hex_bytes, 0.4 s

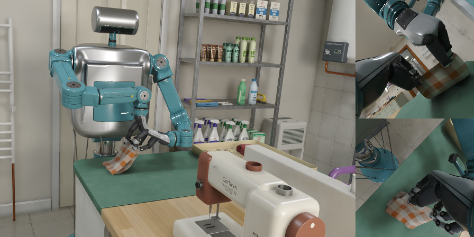R -176 469 1569, -56 78 -27, 70 63 35, 2, tips 15 35 126, 22 51 126, 4 52 126. L -139 462 1487, -72 60 -35, 54 80 27, 0, tips 16 -35 124, 21 -47 125, 5 -50 125. Base. Camera 1417, 2 21 98, 100 -7 0

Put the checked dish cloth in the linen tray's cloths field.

80B9417E2800800800FFF8008008008008008008008008007F19367937557FE802FEC800800800800800800800800800800800800
